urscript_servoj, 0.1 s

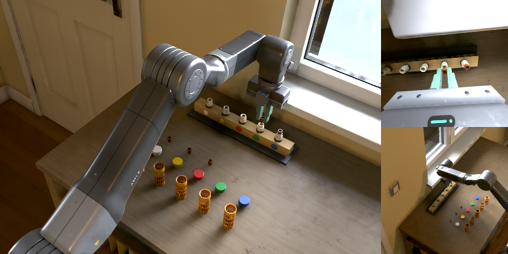R joints -1 66 33 0 81 0, 783 -59 99, -1 0 -100, 1 -100 0, 12. Torso joints 455. Base. Camera -86 -402 940, 59 40 -70, 59 -81 3
servoj([-0.0087, 1.1603, 0.5751, -0.0006, 1.4097, 0.0007])
rq_move(227)
set_torso([0.455])
set_base([0.000, 0.000, 0.0000])

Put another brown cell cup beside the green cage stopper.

servoj([-0.0080, 1.1491, 0.5847, -0.0005, 1.4114, 0.0000])
rq_move(233)
